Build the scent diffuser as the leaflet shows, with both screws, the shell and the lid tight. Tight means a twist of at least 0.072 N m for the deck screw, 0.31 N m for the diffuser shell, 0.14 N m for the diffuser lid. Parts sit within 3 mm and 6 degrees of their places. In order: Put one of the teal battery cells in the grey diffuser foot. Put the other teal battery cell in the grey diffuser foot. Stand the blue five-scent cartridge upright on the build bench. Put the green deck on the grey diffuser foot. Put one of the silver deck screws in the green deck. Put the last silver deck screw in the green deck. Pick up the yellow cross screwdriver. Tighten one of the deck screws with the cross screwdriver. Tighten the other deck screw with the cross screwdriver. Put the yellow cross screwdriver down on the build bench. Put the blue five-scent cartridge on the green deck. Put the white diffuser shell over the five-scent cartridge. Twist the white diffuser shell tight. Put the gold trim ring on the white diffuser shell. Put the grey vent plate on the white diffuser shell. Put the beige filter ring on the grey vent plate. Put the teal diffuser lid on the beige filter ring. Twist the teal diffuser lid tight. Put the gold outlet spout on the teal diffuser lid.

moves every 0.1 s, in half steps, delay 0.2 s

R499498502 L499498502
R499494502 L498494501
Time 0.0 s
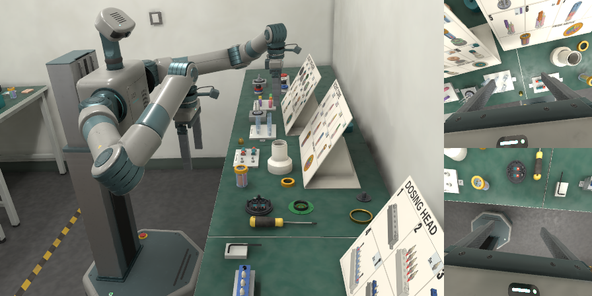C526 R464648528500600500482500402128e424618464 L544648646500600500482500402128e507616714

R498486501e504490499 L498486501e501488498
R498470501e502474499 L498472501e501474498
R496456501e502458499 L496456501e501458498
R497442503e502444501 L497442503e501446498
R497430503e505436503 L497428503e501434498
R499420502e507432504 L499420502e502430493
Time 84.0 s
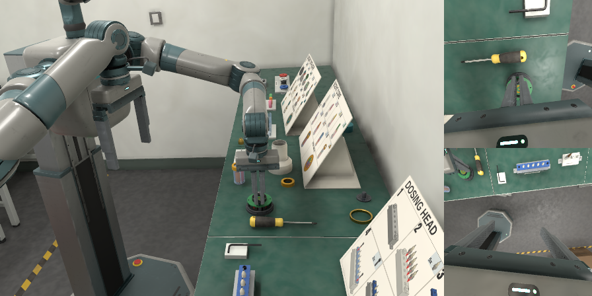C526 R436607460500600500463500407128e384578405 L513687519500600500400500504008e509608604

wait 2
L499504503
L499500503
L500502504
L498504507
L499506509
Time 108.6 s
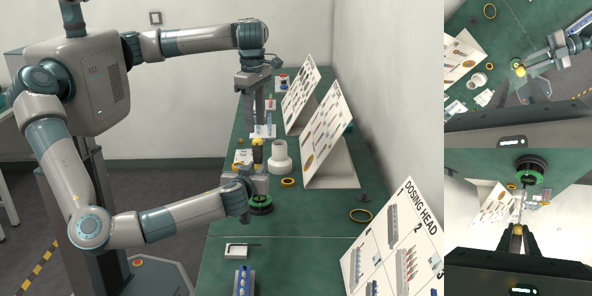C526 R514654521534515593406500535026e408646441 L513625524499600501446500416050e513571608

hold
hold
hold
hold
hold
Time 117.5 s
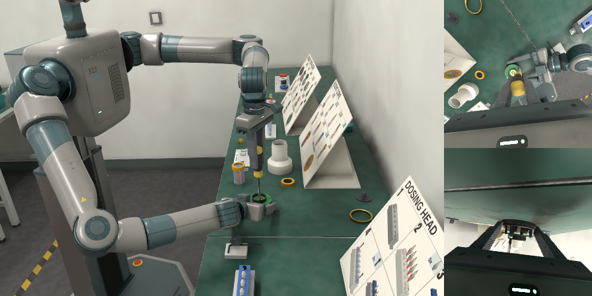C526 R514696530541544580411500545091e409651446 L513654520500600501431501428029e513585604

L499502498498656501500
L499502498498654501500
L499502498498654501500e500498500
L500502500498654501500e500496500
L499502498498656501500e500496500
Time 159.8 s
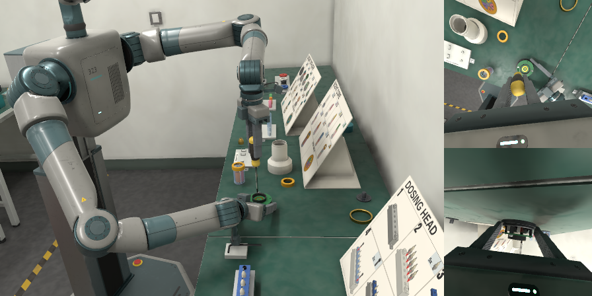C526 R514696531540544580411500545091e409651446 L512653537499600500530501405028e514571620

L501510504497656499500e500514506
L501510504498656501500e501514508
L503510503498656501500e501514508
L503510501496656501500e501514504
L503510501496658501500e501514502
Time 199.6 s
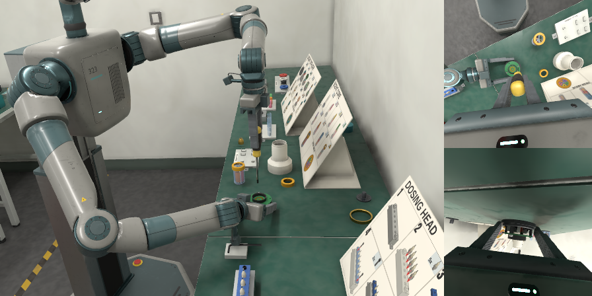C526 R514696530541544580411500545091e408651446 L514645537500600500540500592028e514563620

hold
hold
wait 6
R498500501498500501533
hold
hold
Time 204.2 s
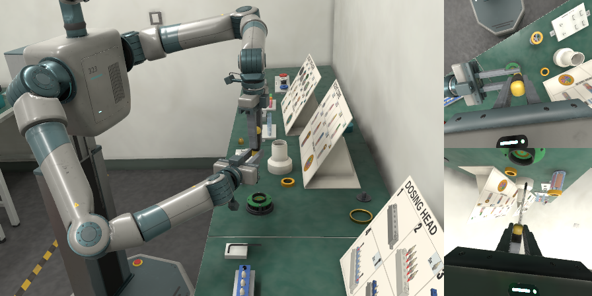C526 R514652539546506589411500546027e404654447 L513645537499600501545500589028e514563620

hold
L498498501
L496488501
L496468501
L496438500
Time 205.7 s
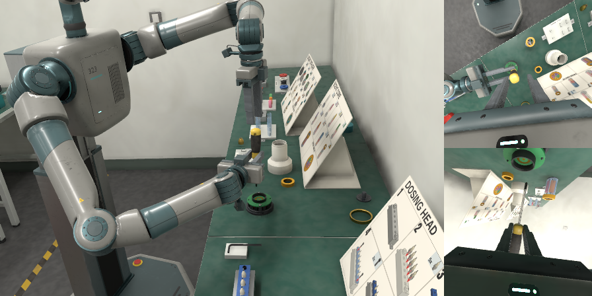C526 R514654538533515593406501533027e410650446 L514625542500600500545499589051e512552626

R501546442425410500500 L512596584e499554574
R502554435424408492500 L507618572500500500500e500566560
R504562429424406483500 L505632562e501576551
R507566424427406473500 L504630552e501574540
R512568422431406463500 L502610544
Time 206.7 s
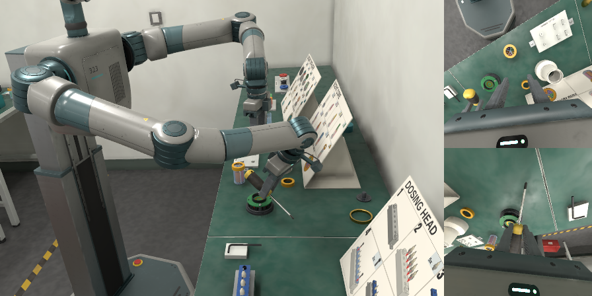C526 R518678514467590528439502421026e458607471 L518660567500600500545500589051e511572649

R531544460481428447500
R524532473489448461500
R515520483494468474500
hold
R501502497500492494500
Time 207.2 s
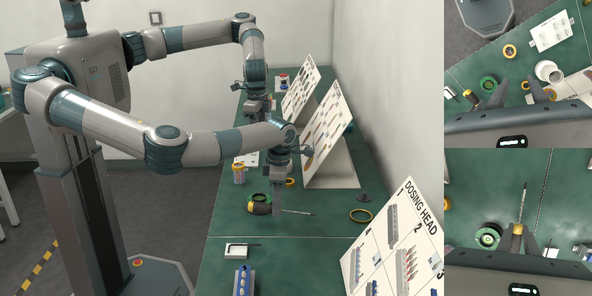C526 R525688504496600501486500401026e455606462 L518660567500600500545500589051e511573649

hold
R497498499
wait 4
R497496497 L497498497
R496496495
hold
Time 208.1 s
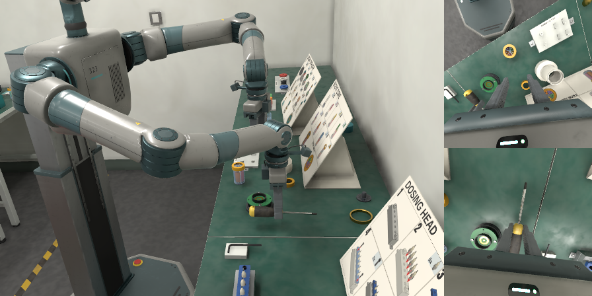C526 R526689504500600500491500400026e454607460 L518660567500600500545500589051e511573649

hold
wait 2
R497504499
R499514498
R499528498
R497540499
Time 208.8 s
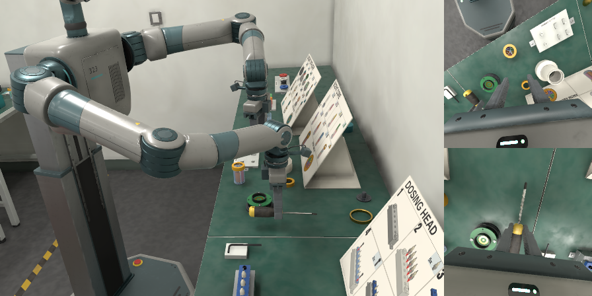C526 R526689503500600500491500400026e453607460 L518660567500600500545500589051e511573649

R497540499
R497534499
R499522498
hold
hold
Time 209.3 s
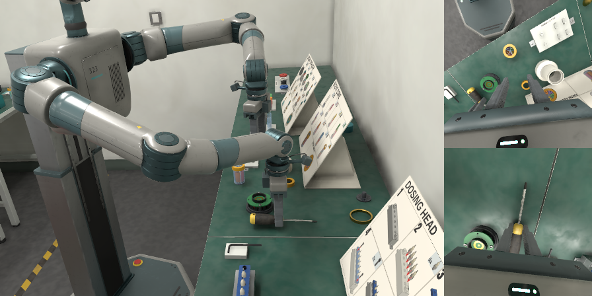C526 R526697503499600500491500400026e453611462 L518660567500600500545500589051e511573649

hold
hold
R497498499500500500518
hold
hold
hold
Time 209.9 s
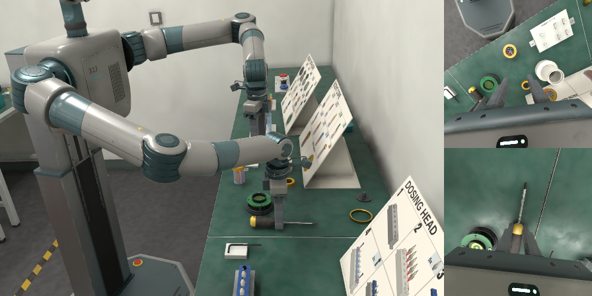C526 R526698503500600500491500400035e453611462 L518660567500600500545500589051e511573649

R496494500 L494500500500500500514
R495488498 L489502500
R491472495501504497500 L474514504
R487450490501508497500 L452532510
R471432481500516500500 L430548515
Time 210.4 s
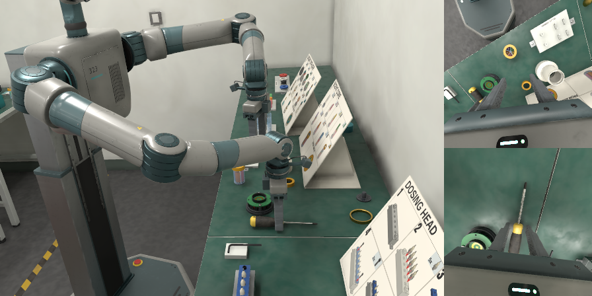C526 R526697503500600500491500400044e453611462 L517661567500600500545500589065e511573649

R451420468500526500500 L412560518
R428418455500536500500 L412560516e501534502
R411422443500546500500 L422552514
R399428435501552502500 L442538512
R396432432501556502500 L464522508
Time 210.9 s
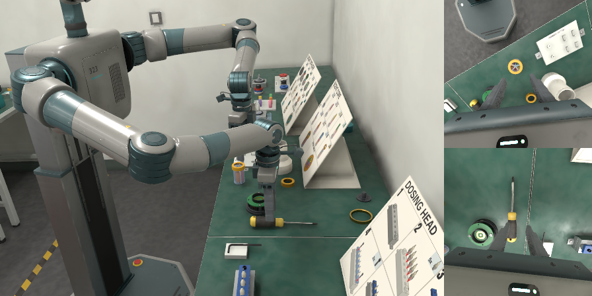C526 R518684497501600500476500403044e449605451 L503671570500600500545500589065e511578651

R394434432501558502500 L481512506
R394430432501558502500
R394430432501558502500
R392434433501558502500
R404444441501552502500
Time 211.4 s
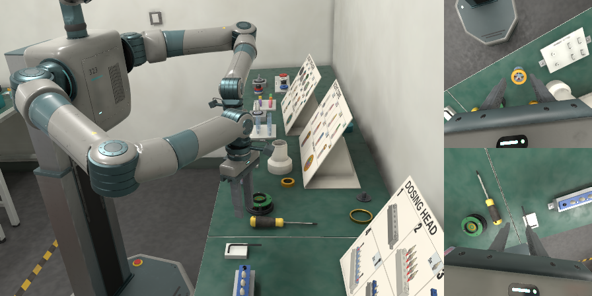C526 R498670484501600500441500419044e433600432 L498675571500600500545500589065e511581651

R419454453501542502500
R444466466501530502500
R466478479501518502500
hold
R492494497501504502500
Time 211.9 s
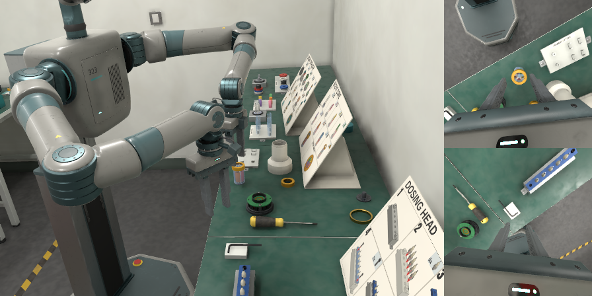C526 R482660474501600500420501440044e417595419 L497675571500600500545500589065e511581651

hold
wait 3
L499498503
R499500503
hold
hold
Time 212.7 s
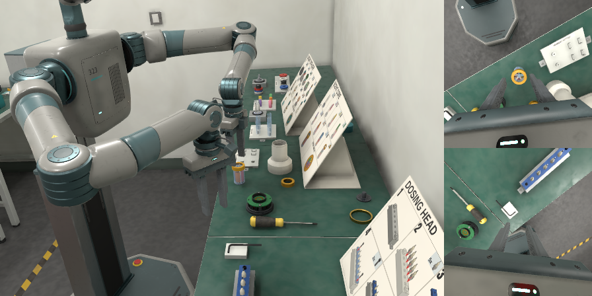C526 R481659473500600500418500443044e415594418 L498675571500600500545500589065e511581651

hold
L498506501
L499514503
L499532503
L499546503
L498552501
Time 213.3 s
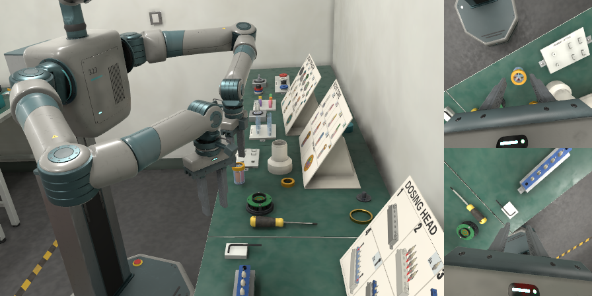C526 R481660473500600500418500443044e415595418 L498677571500600500545500589065e511582651

L498548501
L498534501
L499520503
hold
hold
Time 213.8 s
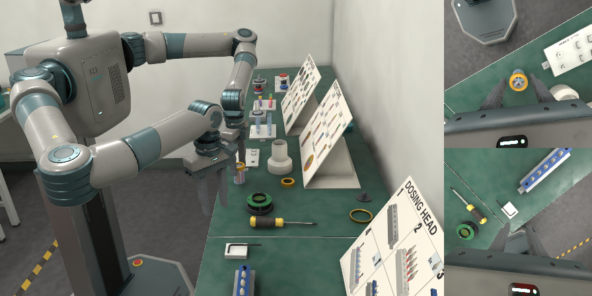C526 R481660473500600500418500443044e415595418 L498686572500600500545500589065e511588650

L498500501
L498500501500500500460
L498500501500500500460
L498498501500500500460
L498498501500500500490
L498498501500500500490
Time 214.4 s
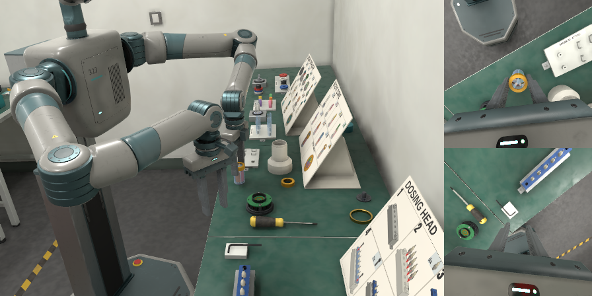C526 R481660473500600500418500443044e415595418 L498687572500600500545500589046e510589650

L498494501500500500490
L500486500
L500472500
L498462501
L498464501
L498474501
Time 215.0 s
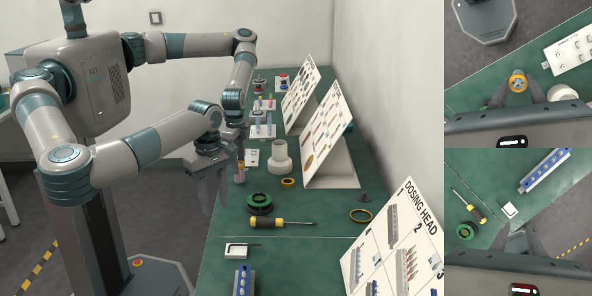C526 R481660473500600500418500443044e415595418 L498684572500600500545500589046e511588650

L498484501
hold
hold
hold
hold
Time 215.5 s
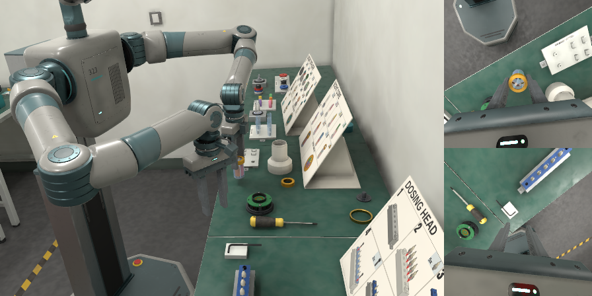C526 R481660473500600500418500443044e415595418 L498680572500600500545500589046e511585651

L500496496
L505494485
L515486462
L524480437
L532472412
L533466394e519478400
L536464385
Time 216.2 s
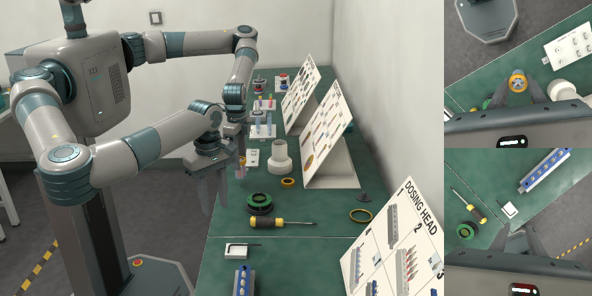C526 R481660473500600500418500443044e415595418 L500679567500600500545500589046e512584646

L538464379
L539472377
L538480379
L531488399
L524492424
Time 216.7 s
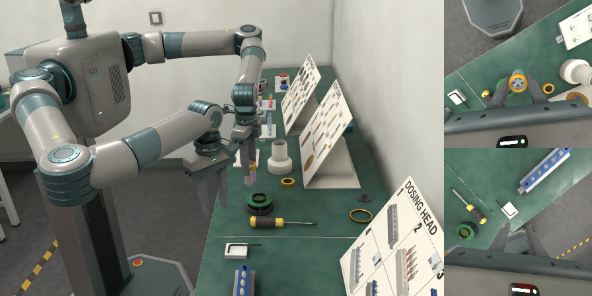C526 R481660473500600500418500443044e415595418 L508673544500600501545500589046e515581625

L516494453497500497500
L509496475
hold
hold
hold
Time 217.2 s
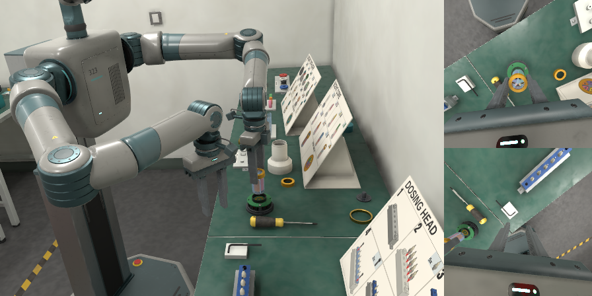C526 R481660473500600500418500443044e415595418 L513671529500600500545500589046e514582611

hold
L498504501
L499510503
L499522503
L500530504
L500532504
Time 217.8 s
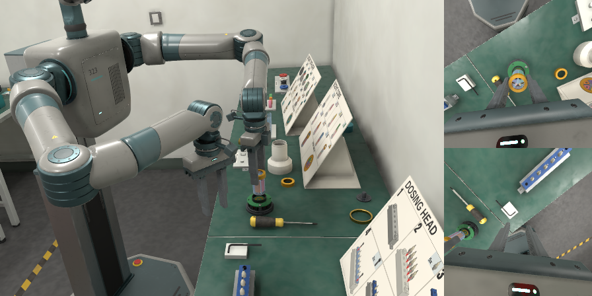C526 R481660473500600500418500443044e415595418 L513672528501600500545500589046e514582611

L499530503
L499524503500500500500e498514490
L501520502e498510490
L499514503
L499512503
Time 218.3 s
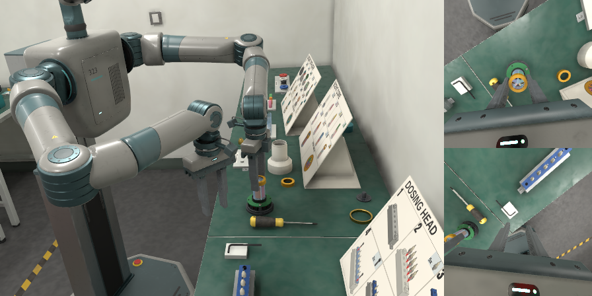C526 R481660473500600500418500443044e415595418 L513678529500600500545500589046e514586611

hold
hold
L501506502
L501502502502500499515
L501502502500500500514
hold
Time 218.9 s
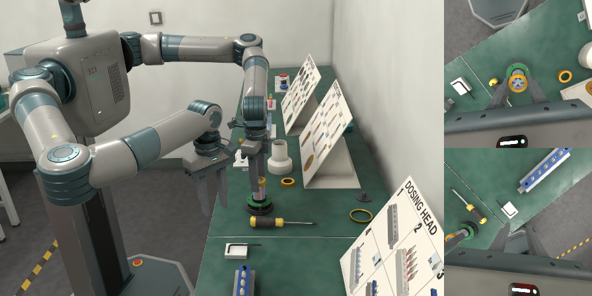C526 R480660473500600500418500443044e415594418 L513678529500600500545500589046e514586610

hold
L497494503499500498518
R497496503 L497488503
L498478505500498500500
L502450510500492500500
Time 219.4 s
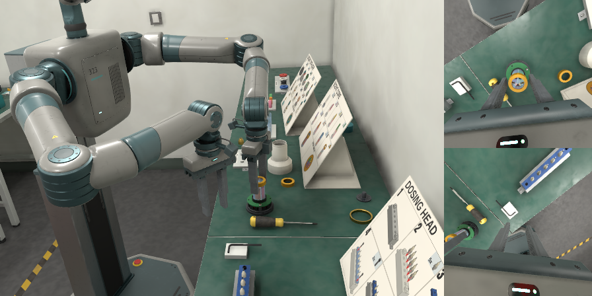C526 R481660473500600500418500443044e415594418 L513679529500600500545500589075e514586610

L507424517500486500500
L515410533500470500500
Re503504503 L521414552500454500500e503448551
L529434574500430500500e502456570
L535454594500412500500
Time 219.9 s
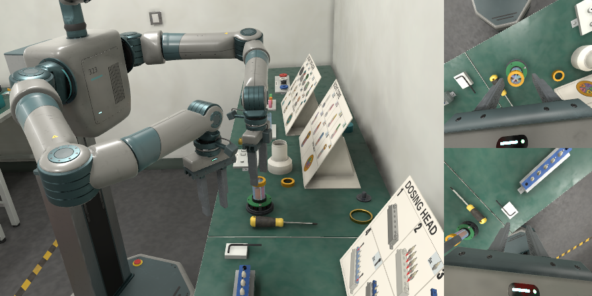C526 R481660473500600500418500443044e415594418 L514669531500600500539500592078e514580614

L539478609501398502500
L543492620501390502500
L546498626501386502500e487498608
L544496629500384500500e483498608
L544492627500382500500e477492606
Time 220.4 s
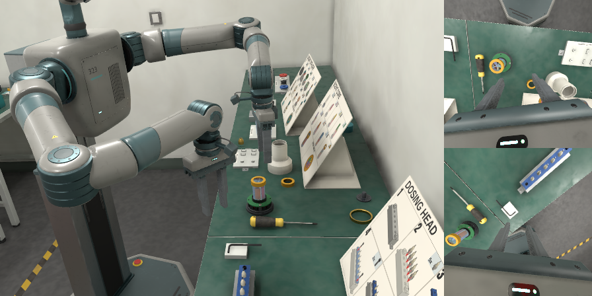C526 R481660473500600500418500443044e415595418 L522660549500600500480500598078e514574632

L544492627502382499500
L546494626503382501500
L546494622501386502500
L540506611500396500500
L531520595500412500500e475508562
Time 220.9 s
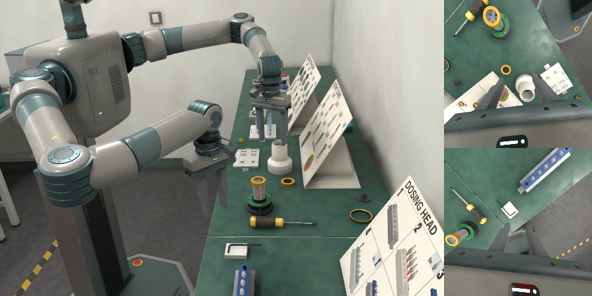C526 R481660473500600500418500443044e415595418 L531660574500600500415500553078e509573655

L520532567502436499500e485514538
L512534542502460499500e492514518
L506528519502478499500
L501520508
hold
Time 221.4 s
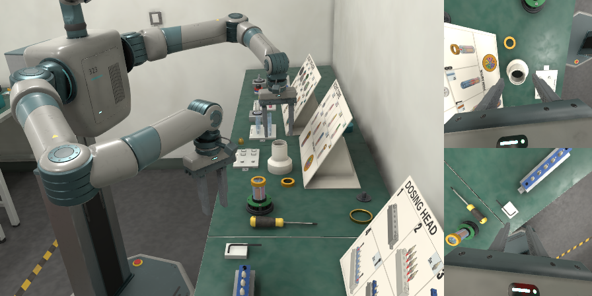C526 R481659473500600500418500443044e415594418 L537663591500600500400500499078e504575667

L498502501
hold
hold
L497504499
L499512498
L499526498
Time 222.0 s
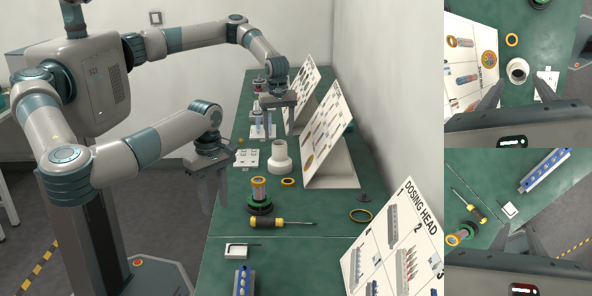C526 R481660473500600500418500443044e415595418 L538666592500600500400500494078e504576668

L497542499
L495556498
L494566496
L494566496
L497564497
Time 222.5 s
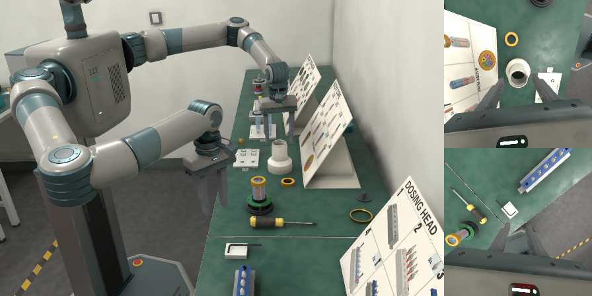C526 R481660473500600500418500443044e415595418 L538672592500600500400500494078e505580667

L499552498
L497542499e505518485
L497524499
L498512501
L500504500
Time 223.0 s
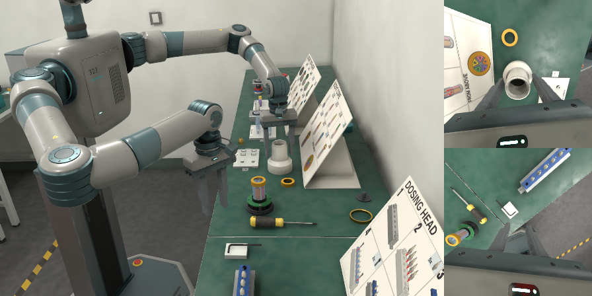C526 R481660473500600500418500443044e415595418 L538685591500600500400500494078e506586664

hold
hold
hold
L497498499500500500460
L497498499500500500460
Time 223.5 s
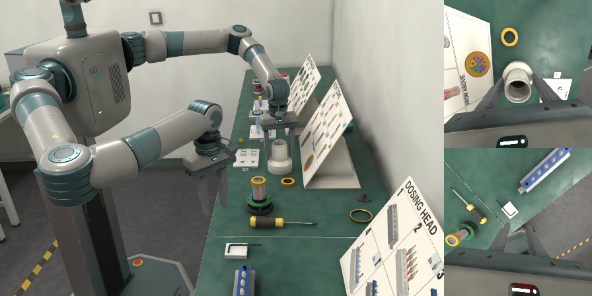C526 R481660473500600500418500443044e415595418 L538687591500600500400500494078e506586664

L497498499500500500460
L498498501500500500490
L498494501500500500490
L498490501500500500490
L498478501
L499466498
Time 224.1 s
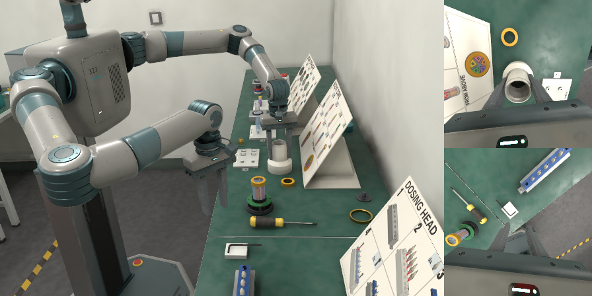C526 R481660473500600500418500443044e415595418 L538686591500600500400500494057e506586663

L499462498
L499468498
hold
hold
hold
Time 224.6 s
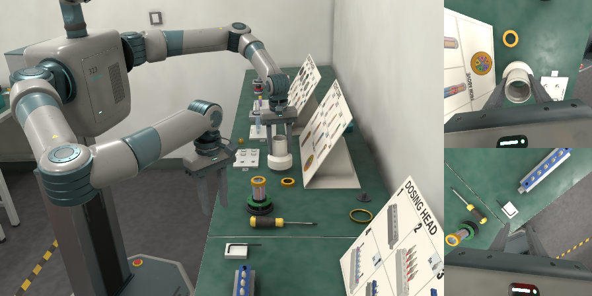C526 R481660473500600500418500443044e415595418 L538681591500600500400500494057e506584664

hold
L495492493500494500500
L491484482500482500500
L480468456500458500500
L472450429500434500500
L462436405500412500500e525474434
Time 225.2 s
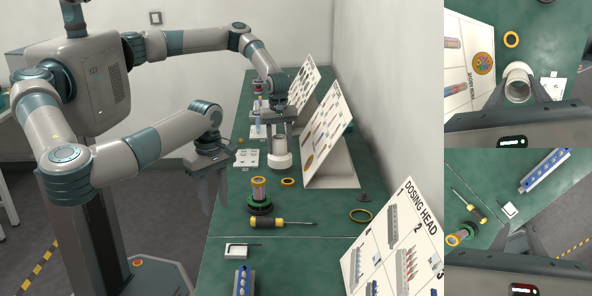C526 R481660473500600500418500443044e415595418 L538680590500600500400500491057e506583664

L457426390500396500500e529468420
L454420383500388500500e529466409
L451418377500382500500e526462402
L453422375500380500500e524464392
L453430375500380500500e520468387
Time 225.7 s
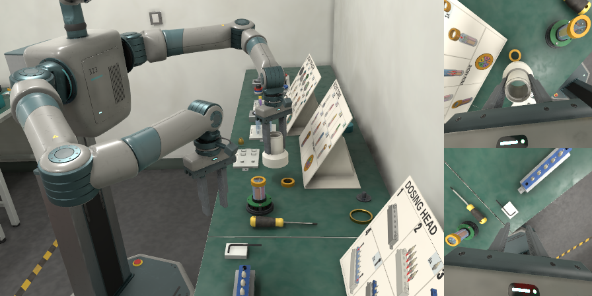C526 R481660473500600500418500443044e415595418 L531668572500600500422500437057e510578652

L453442377500382500500e515474386
L456454384498384501500e510480390
L464470403498400501500e506486405
L473480427497420499500
L482488455499448498500
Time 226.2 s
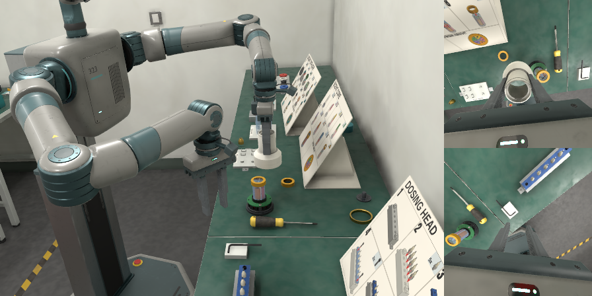C526 R481660473500600500418500443044e415594418 L523655547500600501493501400057e514572630

L489492477499468498500
L494496490
L497498497498494501500
hold
hold
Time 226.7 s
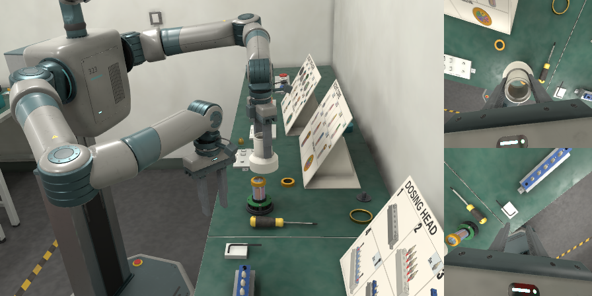C526 R481660473500600500418500443044e415595418 L519653537500600500531500405057e514570621

hold
L491500495
L486502486
L476508471
L470516458
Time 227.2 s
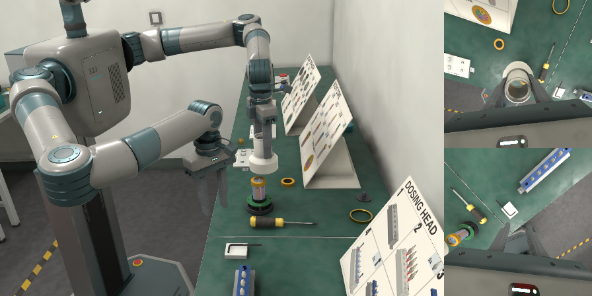C526 R481660473500600500418500443044e415595418 L519653537500600500531500405057e514570621

L470526458
L473536465
L482544481
L488548492
L496550500e499528487
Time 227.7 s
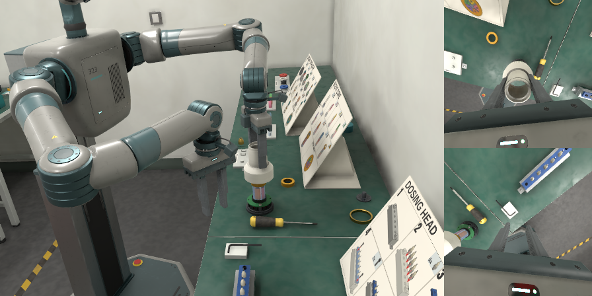C526 R481660473500600500418500443044e415595418 L514658529500600500531500405057e514573614

L498550501
L498552501
L497554503
L497554503
L497554503
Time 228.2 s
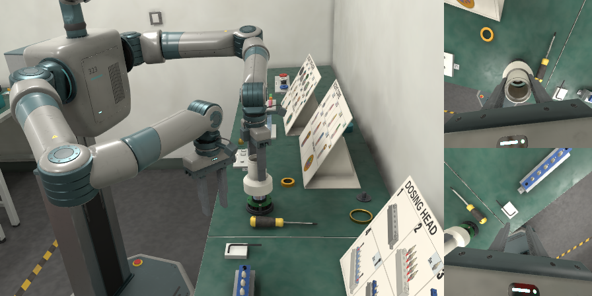C526 R481660473500600500418500443044e415595418 L513669528500600500531500405057e514579611

L496552501
L498548501
L498538501
L497532503
L497524503
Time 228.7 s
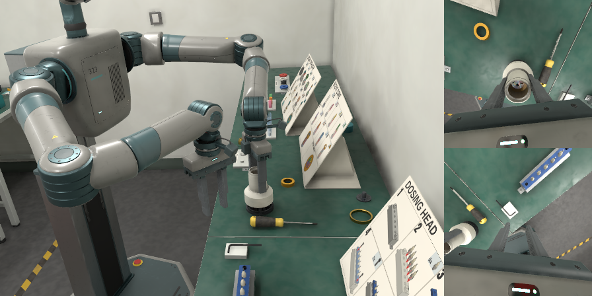C526 R481660473500600500418500443044e415595418 L513679529500600500531500405057e514586610

L500516504
L500510504
hold
hold
L499504503
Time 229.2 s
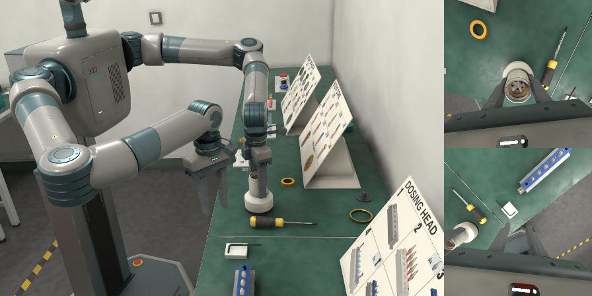C526 R481660473500600500418500443044e415595418 L513684529499600500531500405057e513589610

L499506503499506498500e500500494
L499506503499544498500e500498494
L501506502499586498500e500496494
L501506502499620498500e499498492
L498506501499636498500e499498492
L498506501499642498500e500498494
